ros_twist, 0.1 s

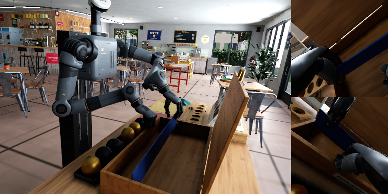R 443 -155 87, 1 2 -100, 99 -12 1, 0, tips 37 65 101, 25 43 64, 6 40 65, -13 37 60. L 547 -62 146, 1 0 -100, -99 12 -1, 23, tips 17 -28 124, 25 -67 125, 6 -67 125, -14 -67 121. Base. Camera 658 -1014 495, -26 93 -26, 96 29 6

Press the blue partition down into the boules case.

right_twist: {linear: {x: 0.000, y: 0.000, z: 0.000}, angular: {x: 0.00, y: 0.00, z: 0.00}}
right_gripper: {position: 0.000}
right_thumb: {thumb_x: 0.000, thumb_y: 0.000, thumb_z: 0.000}
right_index: {index_x: 0.000, index_y: 0.000, index_z: 0.000}
right_middle: {middle_x: 0.000, middle_y: 0.000, middle_z: 0.000}
right_ring: {ring_x: 0.000, ring_y: 0.000, ring_z: 0.000}
left_twist: {linear: {x: 0.057, y: -0.008, z: 0.002}, angular: {x: 0.00, y: 0.00, z: 0.00}}
left_gripper: {position: 0.020}
left_thumb: {thumb_x: 0.000, thumb_y: 0.000, thumb_z: 0.000}
left_index: {index_x: 0.000, index_y: 0.000, index_z: 0.000}
left_middle: {middle_x: 0.000, middle_y: 0.000, middle_z: 0.000}
left_ring: {ring_x: 0.000, ring_y: 0.000, ring_z: 0.000}
cmd_vel: {linear: {x: 0.000, y: 0.000}, angular: {z: 0.00}}
